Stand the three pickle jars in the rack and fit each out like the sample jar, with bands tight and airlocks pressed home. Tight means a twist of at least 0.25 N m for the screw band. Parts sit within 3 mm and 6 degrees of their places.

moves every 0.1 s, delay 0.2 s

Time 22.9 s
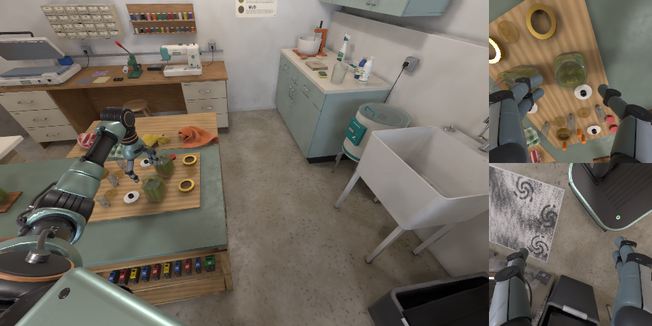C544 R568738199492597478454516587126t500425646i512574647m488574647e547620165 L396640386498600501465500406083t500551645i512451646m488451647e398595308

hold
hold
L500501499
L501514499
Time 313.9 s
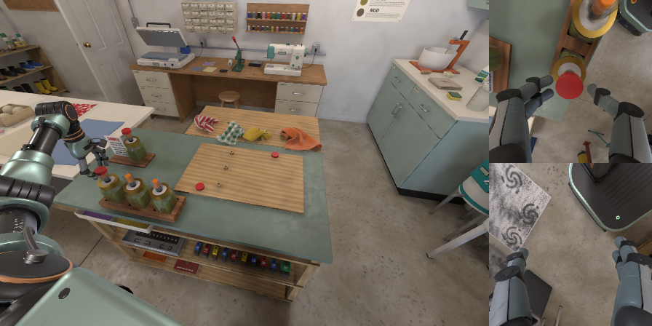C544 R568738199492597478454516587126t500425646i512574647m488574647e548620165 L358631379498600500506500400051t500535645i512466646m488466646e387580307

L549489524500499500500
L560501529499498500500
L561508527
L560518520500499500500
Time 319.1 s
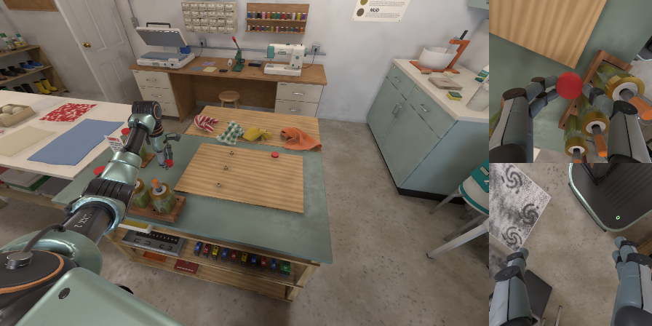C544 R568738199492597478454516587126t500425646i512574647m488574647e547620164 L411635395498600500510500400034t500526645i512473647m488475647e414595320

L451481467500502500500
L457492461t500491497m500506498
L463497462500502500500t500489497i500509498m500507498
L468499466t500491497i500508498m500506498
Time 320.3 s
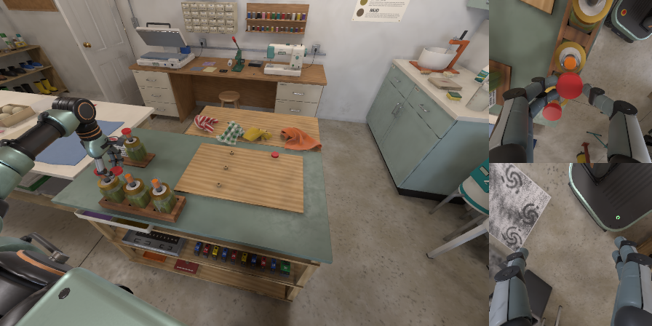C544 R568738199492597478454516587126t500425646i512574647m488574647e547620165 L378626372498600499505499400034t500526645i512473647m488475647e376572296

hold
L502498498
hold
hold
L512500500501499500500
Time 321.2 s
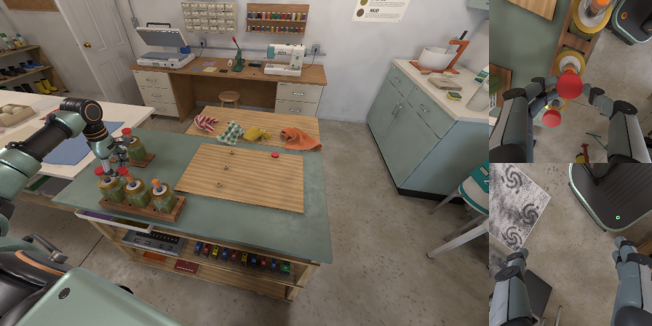C544 R568738200492597478454516587126t500425646i512574647m488574647e547620165 L385628372498600500506500400034t500526645i512473646m488475647e377575296

hold
hold
hold
L501499499
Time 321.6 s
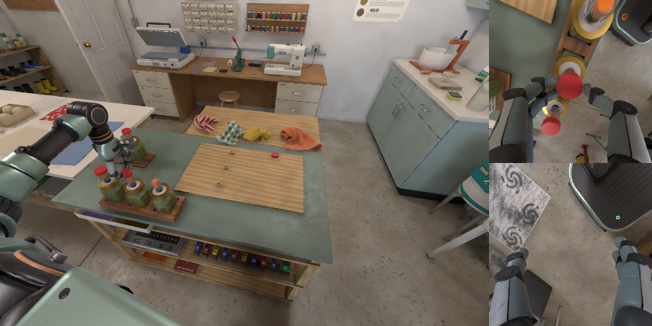C544 R568738200492597478454516587126t500425646i512574647m488574647e547620165 L386629372498600500506500400034t500526645i512473646m488475647e378577296

hold
L501500500
L501501500
L501503499
L501503499
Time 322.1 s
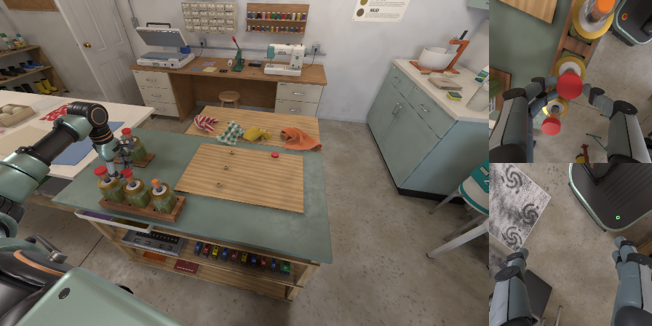C544 R568738200492597478454516587126t500425646i512574647m488574647e547620165 L386630373498600500506500400034t500526645i512473646m488475647e378578297

L501503499
L501502499
L501501500
L501501500
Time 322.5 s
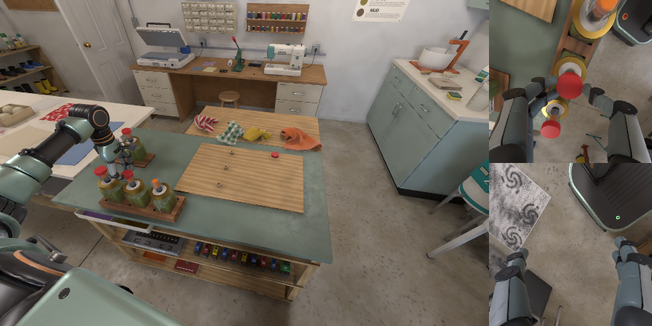C544 R568738200492597478454516587126t500425646i512574647m488574647e547620165 L386632373498600500506500400034t500526645i512473646m488475647e379579297

L501501499
hold
hold
Lt500493498i500505499m500504499
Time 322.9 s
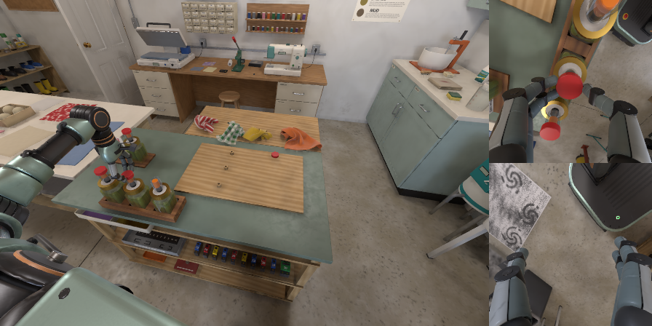C544 R568738200492597478454516587126t500425646i512574647m488574647e547620165 L386633373498600500506500400036t500527646i512473647m488474647e379579297

Lt500498500i500502500m500501500
Lt500501500i500499500m500499500
Lt500502500i500498500m500498500
Lt500503500i500497500m500497500
Lt500504500i500496500m500496500
Lt500506500i500495500m500493500
Lt500505500
hold
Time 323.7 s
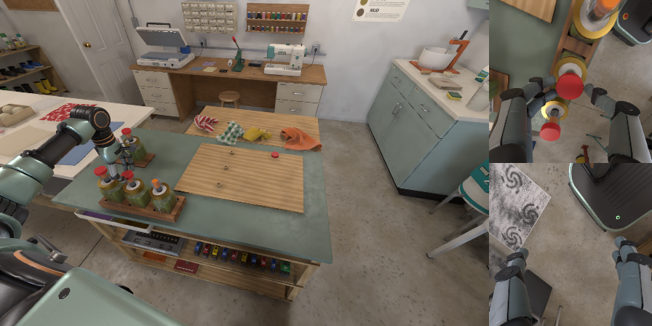C544 R568738199492597478454516587126t500425646i512574647m488574647e547620165 L386633373498600500506500400043t500531646i512469647m488471647e379579296

hold
L500496499t500501500
L495485499
L485474499
L466479497
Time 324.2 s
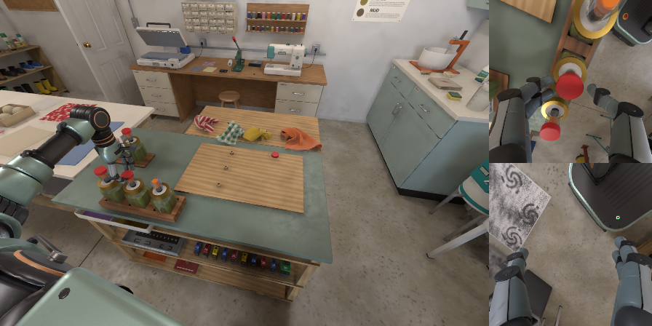C544 R568738199492597478454516587126t500425646i512574647m488574647e547620165 L385632373498600500506500400051t500535645i512467647m488466647e378578296

L448490495
L438496493500499501500
L438496492
L449500491
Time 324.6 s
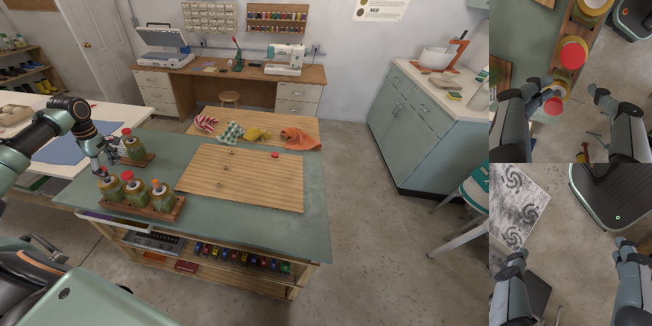C544 R568738200492597478454516587126t500425646i512574647m488574647e547620165 L368625372498600500506500400051t500535645i512467647m488466647e374567295

L462503492
L481503495
L494501497
L500499499
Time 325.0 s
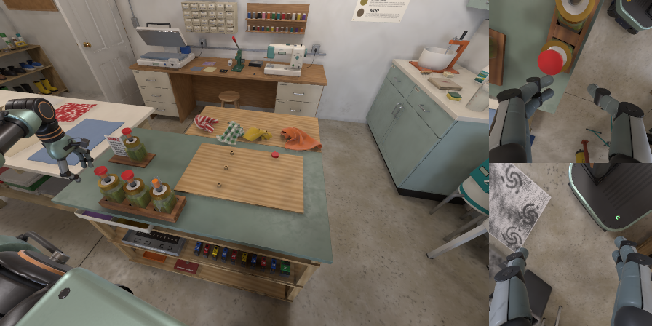C544 R568738200492597478454516587126t500425646i512574647m488574647e548620165 L349626369498600500507500400051t500535645i512467647m488466647e375567296

hold
hold
hold
B500501496
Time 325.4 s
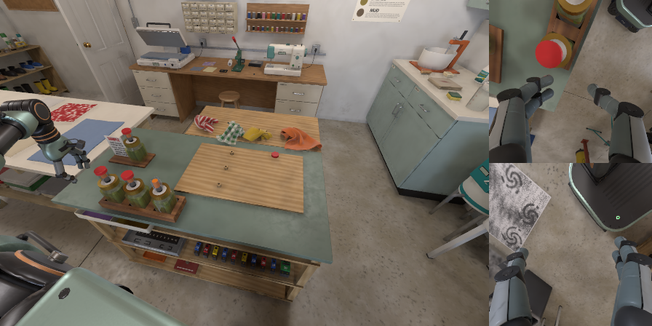C544 R568738199492597478454516587126t500425646i512574647m488574647e547620165 L348626369498600500507500400051t500535645i512467647m488466647e375568296

B501503488
B501506478
B502509470
B503511461
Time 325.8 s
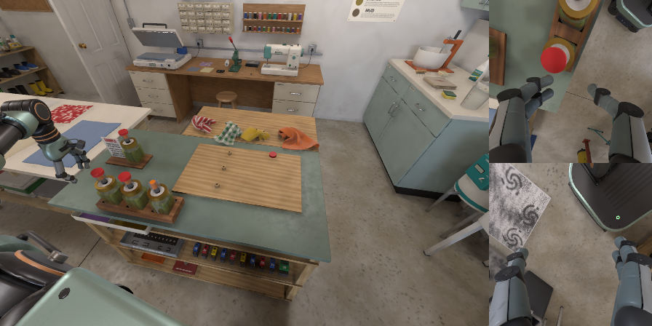C544 R568738200492597478454516587126t500425646i512574647m488574647e547620165 L348626369497600500507500400051t500535645i512467647m488466647e375568296

B504513453
B504515445
B504516440
B505518434
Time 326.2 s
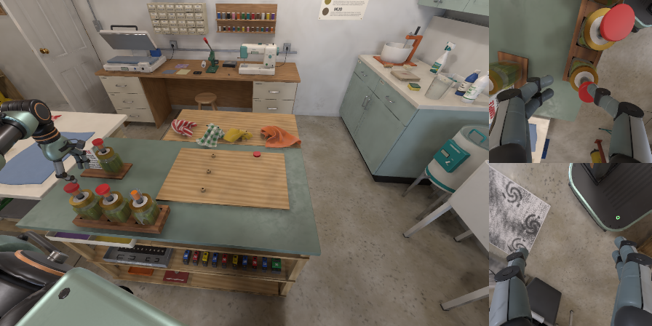C544 R568738200492597478454516587126t500425646i512574647m488574647e549620166 L348626369498600500507500400051t500535645i512467647m488466647e375568293

B505519428
B506520424
B506521420
B506522417
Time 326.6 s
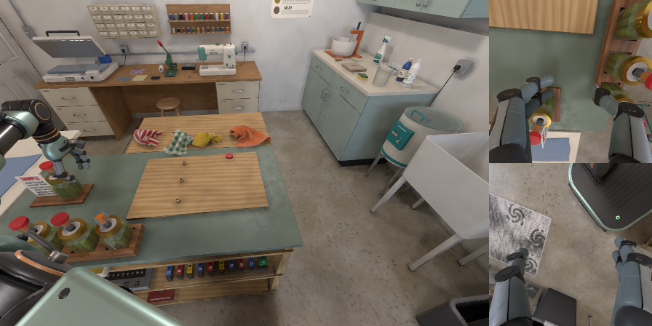C544 R568738200492597478454516587126t500425646i512574647m488574647e548620165 L348626369498600500507500400051t500535645i512467647m488466647e375568296

B506523415
B507523415
B507523416
B507522418
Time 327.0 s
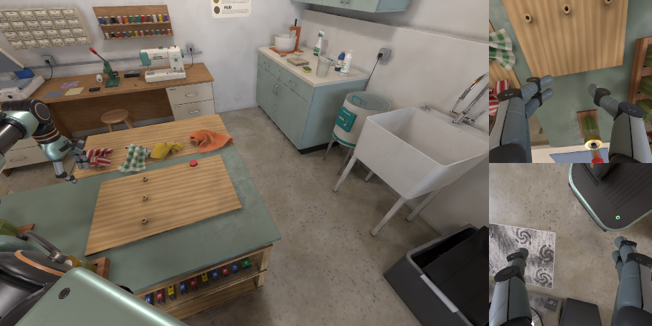C544 R568738200492597478454516587126t500425646i512574647m488574647e548620165 L348626369497600500507500400051t500535645i512467647m488466647e375568296

B506521419
B506520423
B505520427
B505518433
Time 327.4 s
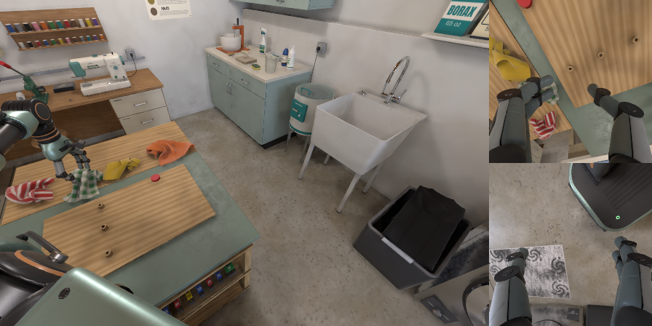C544 R568738199492597478454516587126t500425646i512574647m488574647e548620165 L348626369498600499507500400051t500535645i512467647m488466647e375568296

B504516439
B504515445
B503513453
B503511460
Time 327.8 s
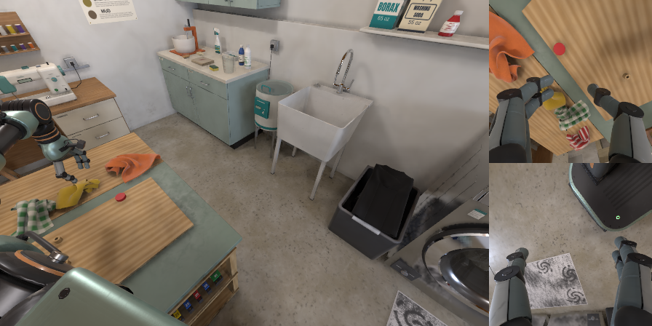C544 R568738199492597478454516587126t500425646i512574647m488574647e548620164 L348626369497600499507500400051t500535645i512467647m488466647e376568295

B502508469
B502506477
B501503487
hold
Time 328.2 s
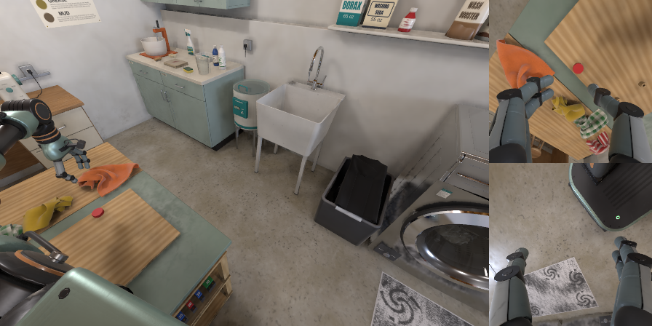C544 R568738199492597478454516587126t500425646i512574647m488574647e548620164 L348626369497600499507500400051t500535645i512467647m488466647e375568295

hold
hold
hold
hold
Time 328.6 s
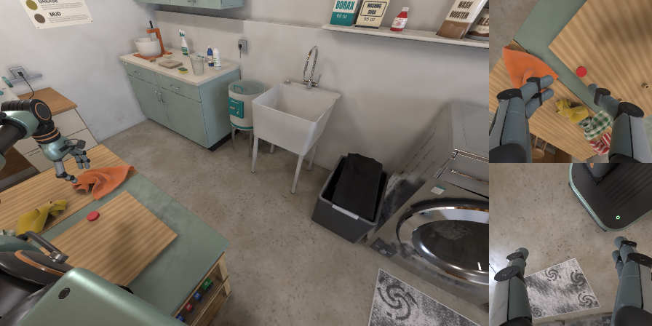C544 R568738200492597478454516587126t500425646i512574647m488574647e547620165 L348626369497600500507500400051t500535645i512467647m488466647e375568296

hold
hold
hold
L498514494
L495530490
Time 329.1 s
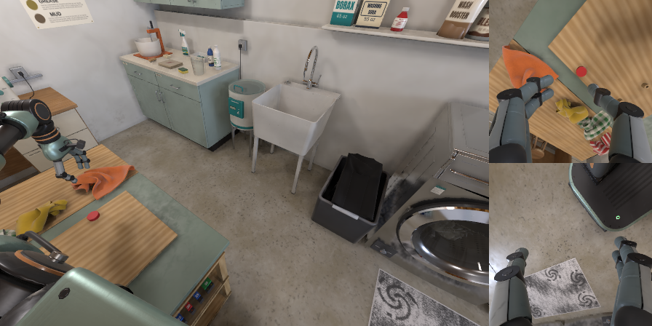C544 R568738199492597478454516587126t500425646i512574647m488574647e548620165 L348626369497600500507500400051t500535645i512467647m488466647e375568296

L492540488
L491545487
L492548486
L493547485
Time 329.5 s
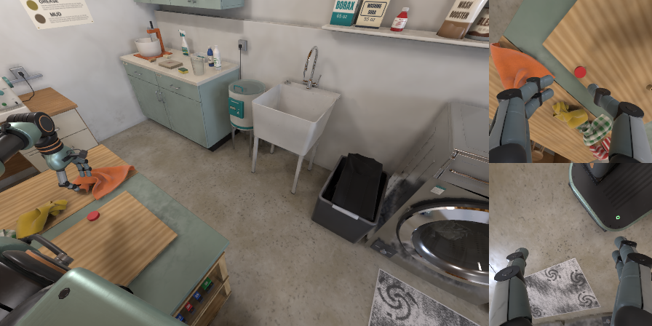C544 R568738200492597478454516587126t500425646i512574647m488574647e547620165 L345639366498600500507500400051t500535645i512467647m488466647e375571293

L493546485
L493545486
L494543489
L496539492500499500500
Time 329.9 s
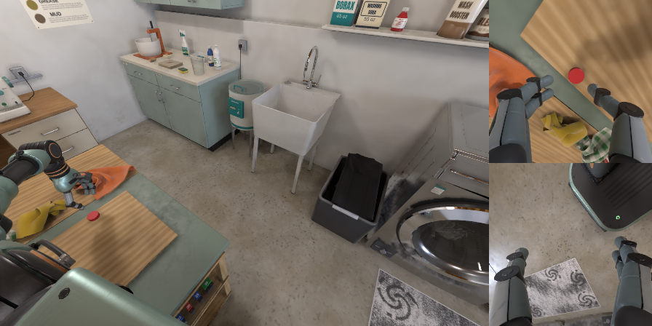C544 R568738200492597478454516587126t500425646i512574647m488574647e548620165 L341660360498600500507500400051t500535645i512467647m488466647e378582292

L499529496
L501520498
L501508499
hold
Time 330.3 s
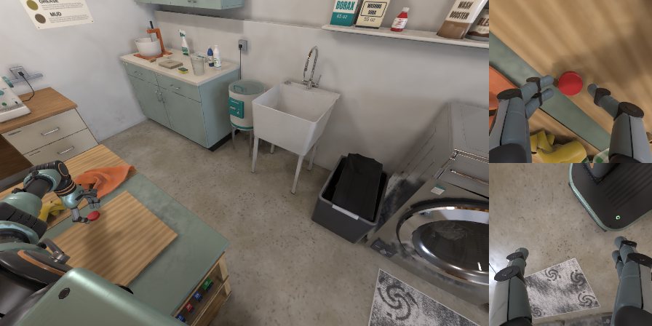C544 R568738200492597478454516587126t500425646i512574647m488574647e548620165 L340674357499600499508500400051t500535645i512467647m488466647e383590296

Li500499500
hold
Lt500496500i500504500m500504500
L500499499t500488500i500512500m500512500
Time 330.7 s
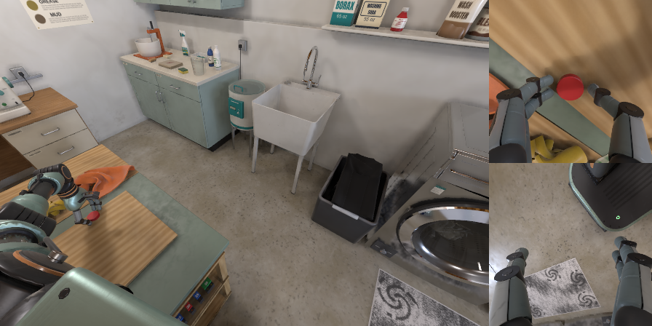C544 R568738200492597478454516587126t500425646i512574647m488574647e547620165 L340677357498600500508500400051t500535645i512466646m488466646e385591297

L500498498t500488500
Lt500497500i500502500m500502500
Lt500494498i500504499m500504499
Lt500489496i500508498m500508498
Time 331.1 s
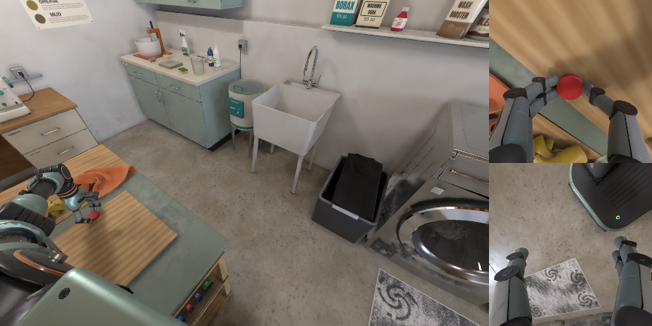C544 R568738200492597478454516587126t500425646i512574647m488574647e547620165 L340676357498600500508500400036t500527646i512474647m488473647e384591296

Lt500487496i500510497m500509497
Lt500487496i500511497m500511497
hold
L500496499m500510498
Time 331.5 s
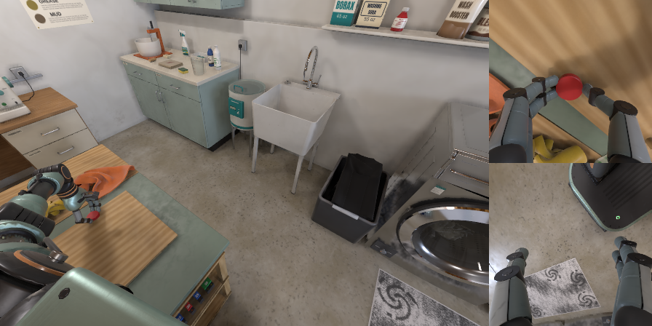C544 R568738200492597478454516587126t500425646i512574647m488574647e547620165 L340676357498600500508500400034t500525645i512475646m488474646e384591296

L499483500
L498468502
L496455506500499500500
L494447510500497500500
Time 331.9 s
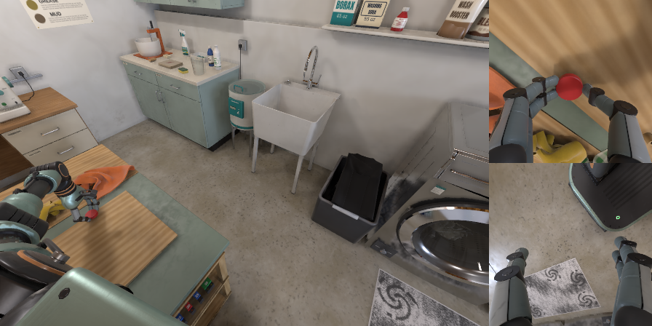C544 R568738199492597478454516587126t500425646i512574647m488574647e548620165 L339670357498600500508500400034t500525645i512475646m488474646e381587294

L492442513500497500500
L492444513500497500500
L492447512500497500500
L493451510500497500500
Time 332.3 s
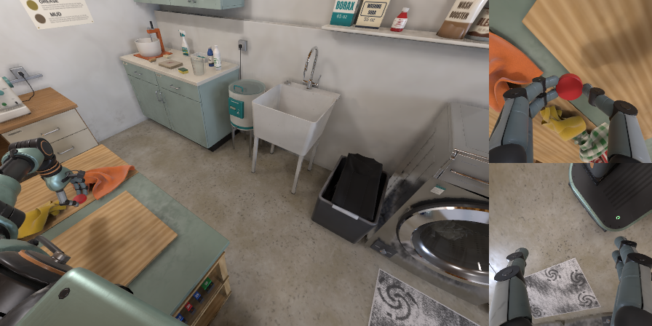C544 R568738200492597478454516587126t500425646i512574647m488574647e548620165 L336647362497600500512500401034t500525645i512475646m488474646e378577297

L495456508500498500500
L497462506500498500500
L499474504
hold
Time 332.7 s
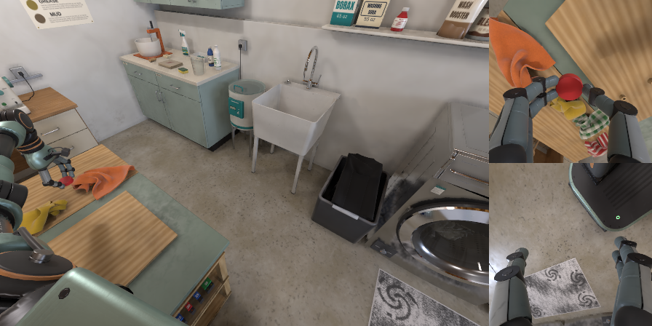C544 R568738199492597478454516587126t500425646i512574647m488574647e548620165 L333631366498600500515500401034t500525645i512475646m488474646e380573302

L501498500
hold
hold
hold
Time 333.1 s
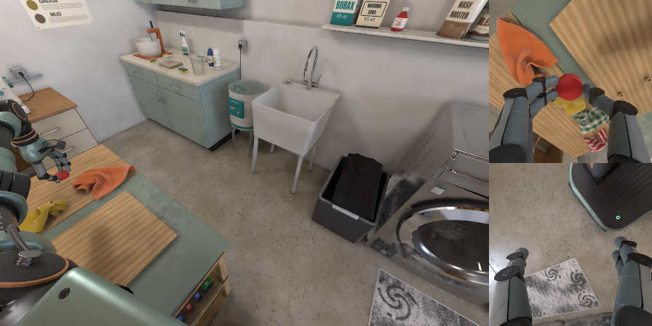C544 R568738199492597478454516587126t500425646i512574647m488574647e548620165 L333626367498600499516500401034t500525645i512475646m488474646e382571305

B501498502
B502494509
B505489519
B507483529
B510477538
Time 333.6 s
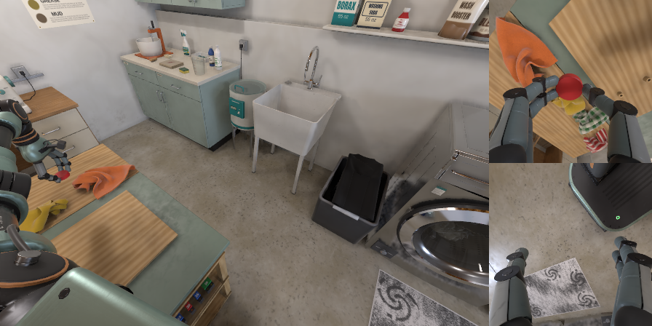C544 R568738199492597478454516587126t500425646i512574647m488574647e550620165 L333627367498600499516500401034t500525645i512475646m488474646e383571304

L503497498 B512471546
B515466554
B517463560
B520459568
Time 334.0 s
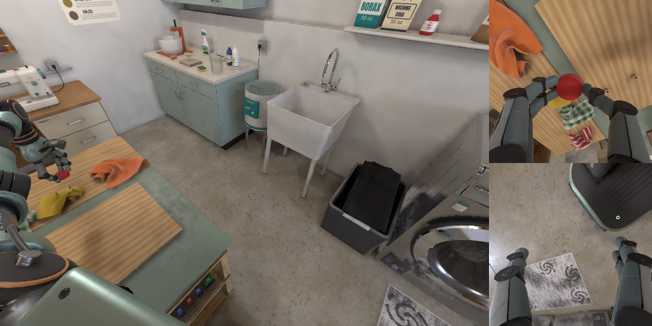C544 R569738199492597478454516587126t500425646i512574647m488574647e551620166 L333626367498600499516500401034t500525645i512475646m488474646e383571302

B521457572
B523454578
B523453579
B524451582
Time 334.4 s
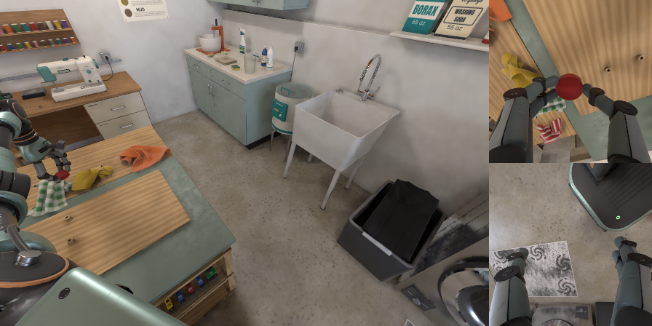C544 R568738200492597478454516587126t500425646i512574647m488574647e552620167 L333626367498600499516500401034t500525645i512475646m488474646e383571302

B524451583
B525450585
B524451582
B523453579
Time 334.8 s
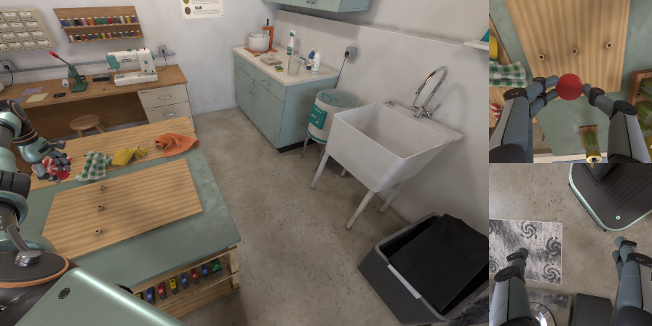C544 R568738200492597478454516587126t500425646i512574647m488574647e552620167 L333626367498600500516500401033t500525645i512475646m488474646e383571302

B522455576
B520457572
B519459568
B517463561
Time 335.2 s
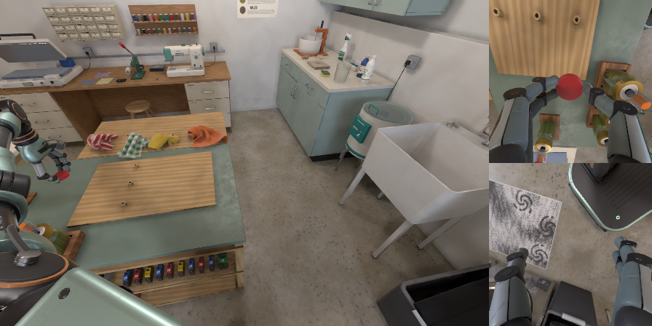C544 R568738200492597478454516587126t500425646i512574647m488574647e551620166 L333626367498600500516500401033t500525645i512475646m488474646e382571302

B515468553
B512474544
B510478537
B507483528
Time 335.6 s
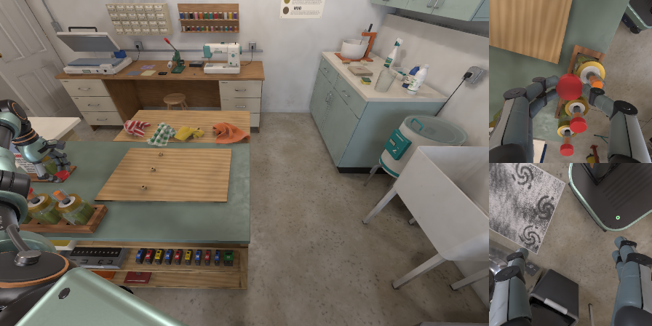C544 R567738200492597478454516587126t500425646i512574647m488574647e547620165 L333626367498600500516500401033t500525645i512475646m488474646e381571305

B504489518
B502495508
hold
hold
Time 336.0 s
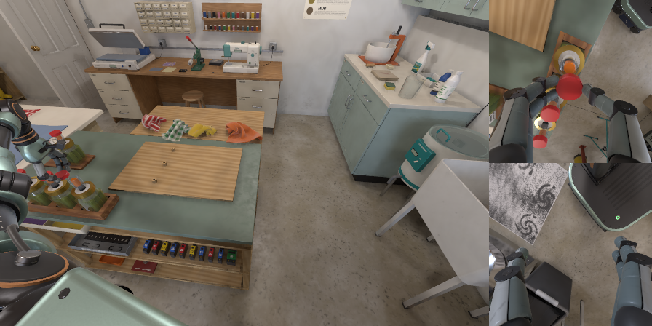C544 R568738199492597478454516587126t500425646i512574647m488574647e547620165 L333626367498600500516500401033t500525645i512475646m488474646e381571305

hold
hold
hold
hold
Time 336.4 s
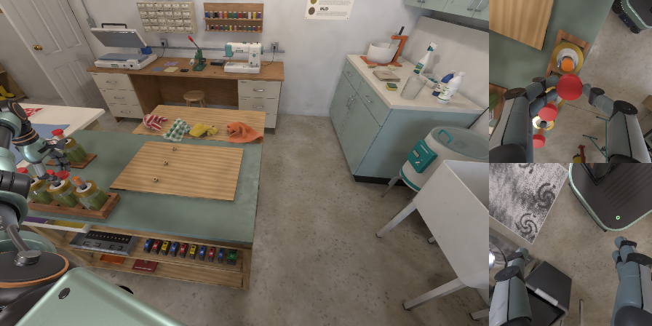C544 R568738199492597478454516587126t500425646i512574647m488574647e548620165 L333627367498600499516500401033t500525645i512475646m488474646e382571305

hold
hold
L511500505
L521502509500501500500
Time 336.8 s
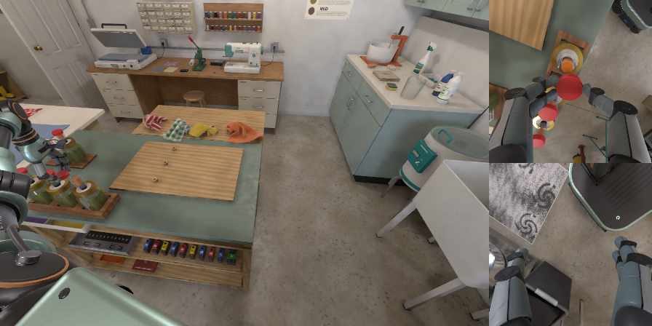C544 R568738199492597478454516587126t500425646i512574647m488574647e547620165 L333626367498600499516500401033t500525645i512475646m488474646e382571305

L518506507
L509508503
L503506500
hold
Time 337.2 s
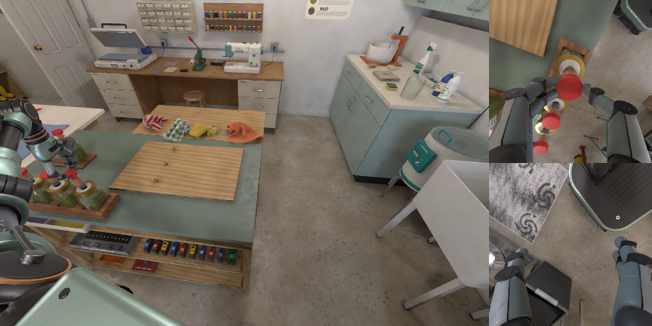C544 R568738199492597478454516587126t500425646i512574647m488574647e547620165 L339628370498600499515500401033t500525645i512475646m488474646e382573304

hold
hold
hold
L501499499
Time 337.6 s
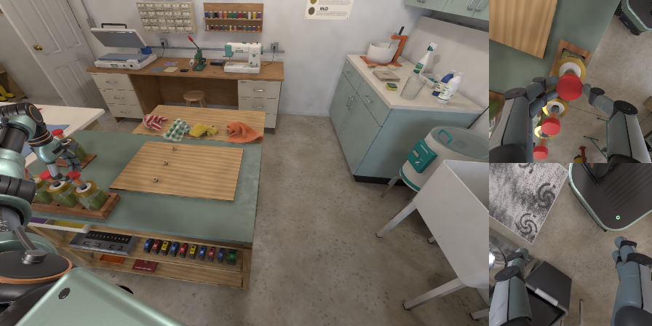C544 R568738200492597478454516587126t500425646i512574647m488574647e548620165 L339630370498600499515500401033t500525645i512475646m488474646e382574304

L501500499
L501502499
L501503498
L501503498
L501502498
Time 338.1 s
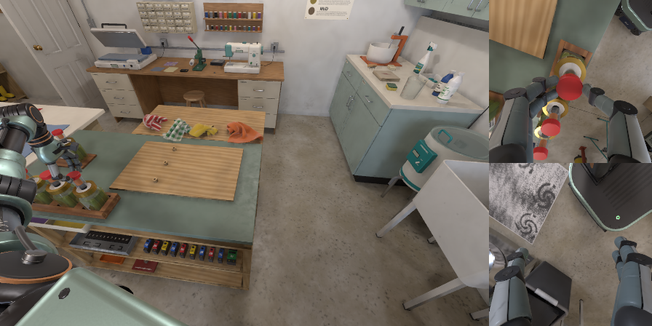C544 R568738199492597478454516587126t500425646i512574647m488574647e548620165 L339631370498600499515500401033t500525645i512475646m488474646e382574304

L501502499
L501501499
L501501499
hold
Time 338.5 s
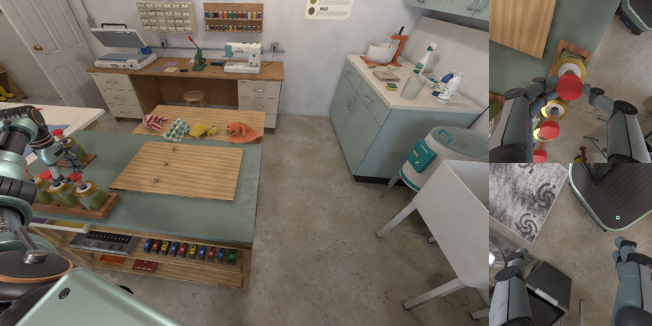C544 R568738199492597478454516587126t500425646i512574647m488574647e548620165 L339632370498600499515500401033t500525645i512475646m488474646e383575304

L501500499
hold
hold
Lt500491498i500507498m500508498
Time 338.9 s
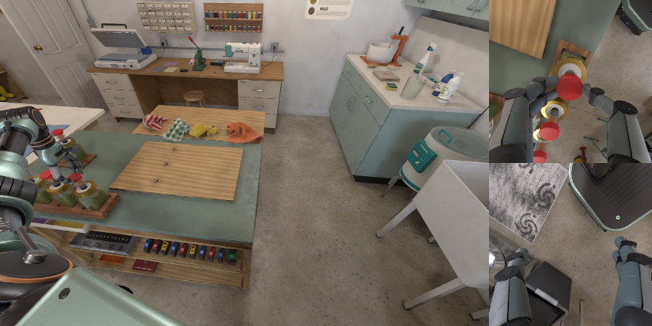C544 R568738200492597478454516587126t500425646i512574647m488574647e547620165 L339633370498600499515500401033t500525645i512475646m488474646e383575304

Lt500497499i500503499m500503499
Lt500501500i500499500m500499500
Lt500502500i500498500m500498500
Lt500503500i500497500m500497500
Lt500504500i500496500m500496500
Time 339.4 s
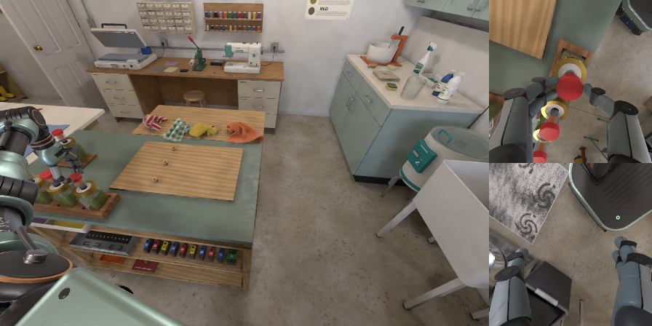C544 R568738200492597478454516587126t500425646i512574647m488574647e547620165 L339633370498600499515500401038t500528645i512473646m488473646e383575304

Lt500512500i500488500m500488500
Lt500519500i500481500m500481500
Lt500521500i500478500m500479500
Li500485500
hold
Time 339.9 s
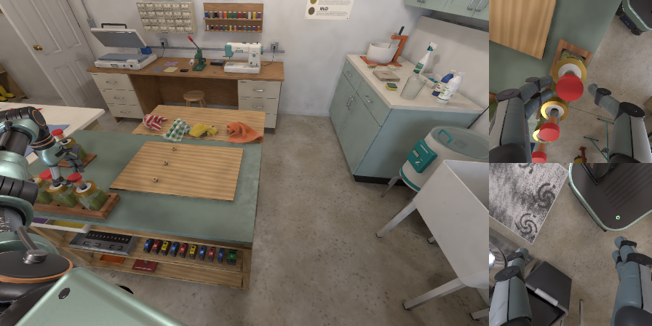C544 R568738199492597478454516587126t500425646i512574647m488574647e547620165 L339633370498600499515500401068t500543646i512459647m488458647e383575304

Lt500503500
hold
Li500499500
hold
hold
